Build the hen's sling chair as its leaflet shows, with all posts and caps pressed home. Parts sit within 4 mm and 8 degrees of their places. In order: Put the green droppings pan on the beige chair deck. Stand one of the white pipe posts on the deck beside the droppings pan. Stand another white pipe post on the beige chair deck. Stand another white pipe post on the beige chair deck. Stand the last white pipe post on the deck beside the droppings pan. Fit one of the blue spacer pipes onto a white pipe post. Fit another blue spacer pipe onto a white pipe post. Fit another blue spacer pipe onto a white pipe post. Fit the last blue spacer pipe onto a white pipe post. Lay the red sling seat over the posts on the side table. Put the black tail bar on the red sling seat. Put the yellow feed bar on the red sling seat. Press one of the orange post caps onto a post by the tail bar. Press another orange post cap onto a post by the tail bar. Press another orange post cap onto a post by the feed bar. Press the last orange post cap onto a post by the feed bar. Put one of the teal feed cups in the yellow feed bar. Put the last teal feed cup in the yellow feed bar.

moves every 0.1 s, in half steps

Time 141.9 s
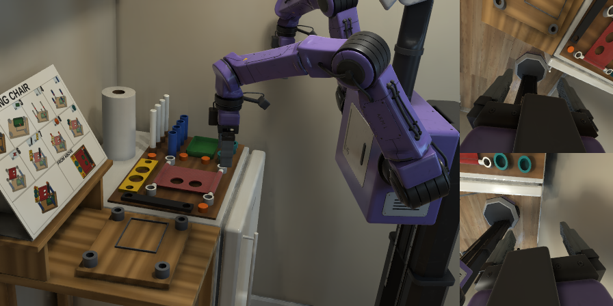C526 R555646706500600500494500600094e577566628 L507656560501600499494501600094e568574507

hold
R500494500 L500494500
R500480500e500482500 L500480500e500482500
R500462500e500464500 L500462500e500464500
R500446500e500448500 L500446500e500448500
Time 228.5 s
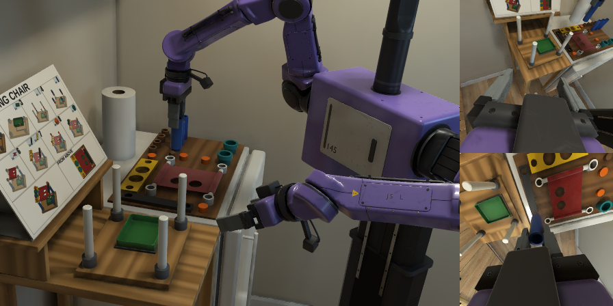C526 R475655603500600500525500597030e542559573 L515651487439558554567500574094e626605429

R532490356498462498500e567488494
R529496364498464498500e552482519
R526498376498468500500e537480534
R520500397498472500500e518482538
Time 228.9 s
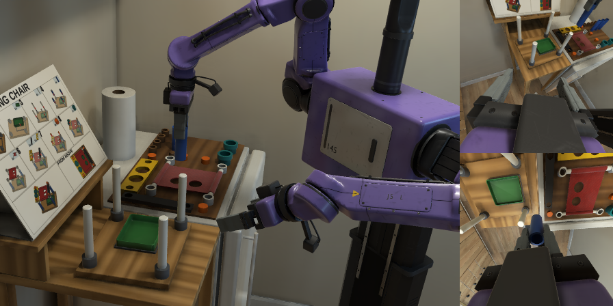C526 R479654582500600500506499600030e551557573 L515651486439558554567500574094e626605429

R516504417498478500500e507486535
R512512443498484500500e496492522
R508518463
R504520480
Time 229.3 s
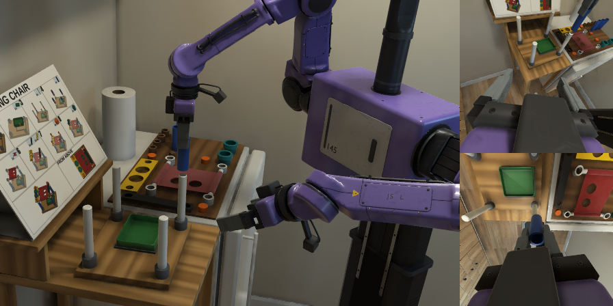C526 R481655571500600500496500600030e552555577 L515651487439558554567500574094e626605429

R503520490
R500514496
hold
hold
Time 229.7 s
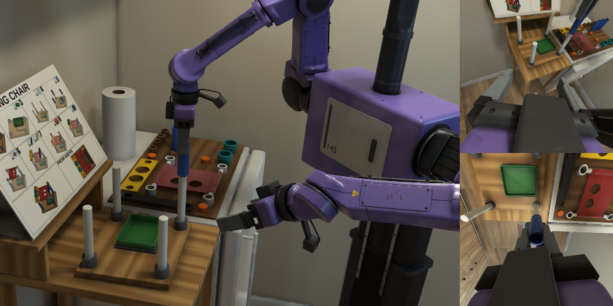C526 R481658570500600500496500600030e551556576 L515651487439558554567500574094e626605429

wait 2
R502502502
R502504504
R502506504
R502508502
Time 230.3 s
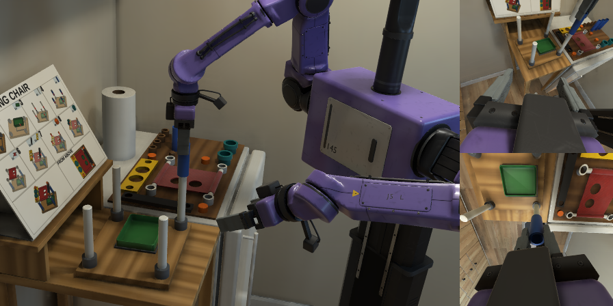C526 R481659570500600500495500600030e550556576 L515651487439558554567500574094e626605429

R500510502
R500512500
R500512500
R500510500
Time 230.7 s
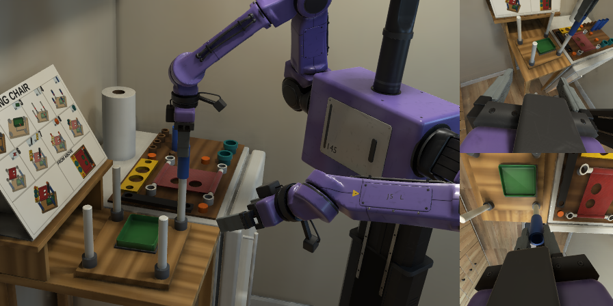C526 R481660570500600500496500600030e549556576 L515651487439558554567500574094e626605429

hold
hold
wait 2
R500502502
R500506502
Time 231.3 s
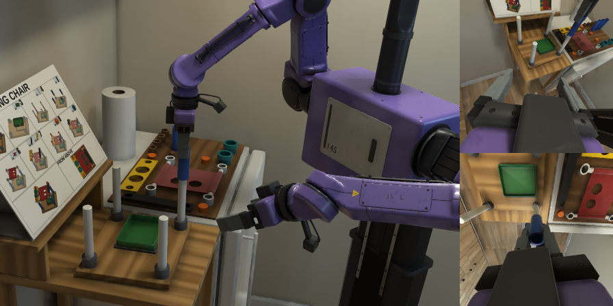C526 R482661570500600500496500600030e549556576 L515651487439558554567500574094e626605429

R500514502
R500524500
R500534500
R500540500
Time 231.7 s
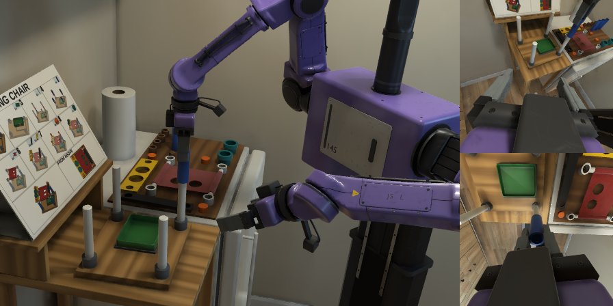C526 R482664570500600500495500600030e547557575 L515651487439558554567500574094e626605429

R500548498
R500552498
R500556498
R500556498
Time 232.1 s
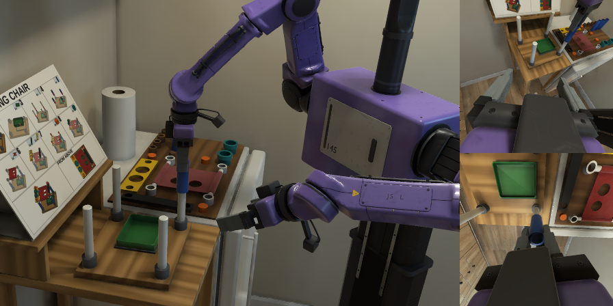C526 R481672570500600500496500600030e541558574 L515651487439558554567500574094e626605429

R502558500
R502556500
R502558502
R502558502
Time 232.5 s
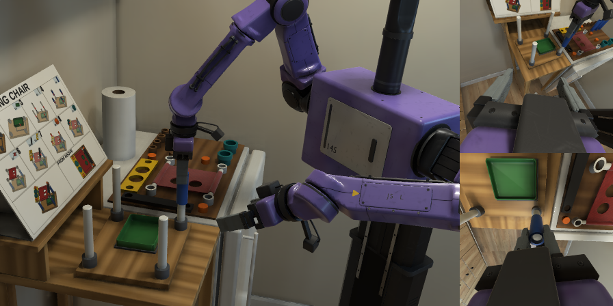C526 R481681570500600500496500600030e535561573 L515651487439558554567500574094e626605429

R502558502
R502554500
R502548500
R502538500
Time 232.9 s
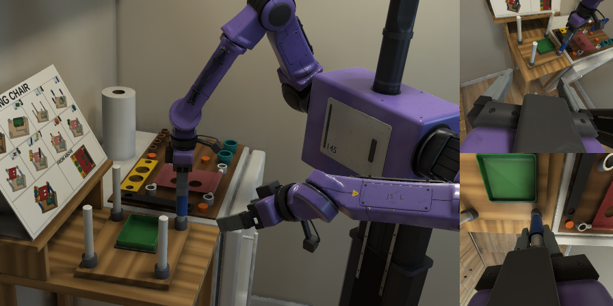C526 R482690570500600500496500600030e528565572 L515651487439558554567500574094e626605429

R502528500
R500518502
hold
hold
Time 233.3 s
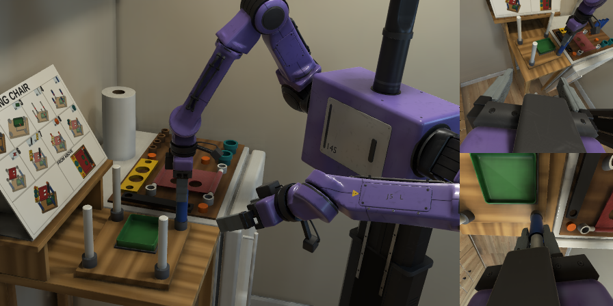C526 R482694570500600500496500600030e525567572 L515651487439558554567500574094e626605429

hold
hold
R502500500500500500520
hold
hold
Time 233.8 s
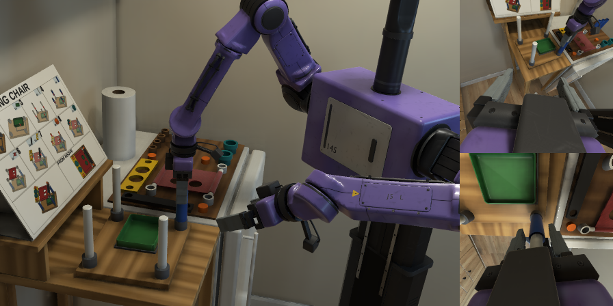C526 R482694570500600500496500600050e525567572 L515651487439558554567500574094e626605429

hold
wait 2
R500492500
R500482500
R500460500
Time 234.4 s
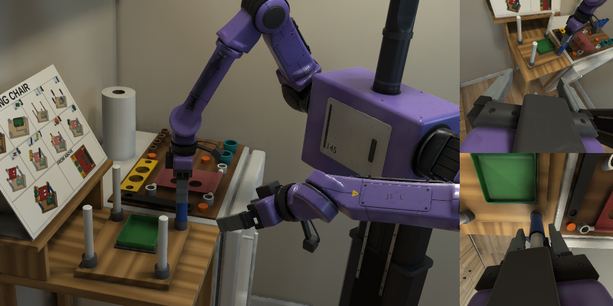C526 R482692570500600499495501600050e526566572 L515651487439558554567500574094e626605429

R500438498e552474499
R502414500
R501398506
R499406536500508500500
